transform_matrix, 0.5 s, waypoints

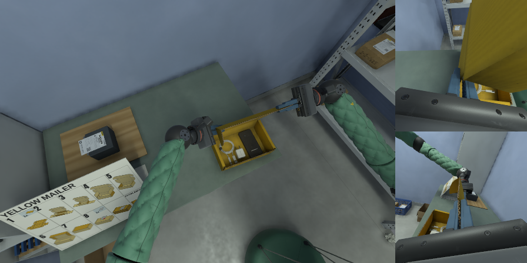R 788 -41 1079, 8 100 0, 86 -7 51, 2. L 841 164 982, 7 -83 -55, -97 8 -24, 7. Base. Camera 598 350 1655, 37 -13 -92, -40 -91 -3
right matrix: -0.510 0.857 0.077 0.788 0.037 -0.067 0.997 -0.041 0.860 0.511 0.003 1.079; gripper: 0.002
left matrix: -0.247 -0.967 0.067 0.841 -0.551 0.083 -0.830 0.164 0.797 -0.242 -0.553 0.982; gripper: 0.007
base: 0.000 0.000 0.000

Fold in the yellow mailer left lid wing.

right matrix: -0.504 0.861 0.076 0.788 0.037 -0.067 0.997 -0.041 0.863 0.505 0.001 1.078; gripper: 0.000
left matrix: -0.243 -0.967 0.077 0.843 -0.552 0.072 -0.831 0.163 0.798 -0.244 -0.552 0.981; gripper: 0.009
